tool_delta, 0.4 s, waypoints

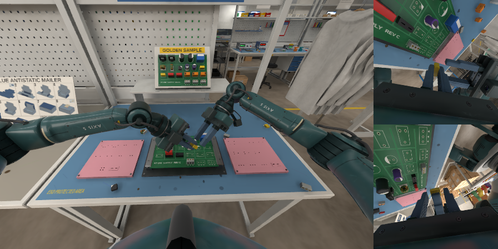R 50 328 319, -59 68 -45, 39 -25 -89, 37. L 19 338 306, 71 70 11, 59 -67 44, 11. Base. Camera 479, 0 63 78, 100 0 0

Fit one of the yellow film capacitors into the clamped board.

R626581437507535467525 L517512532523514464489
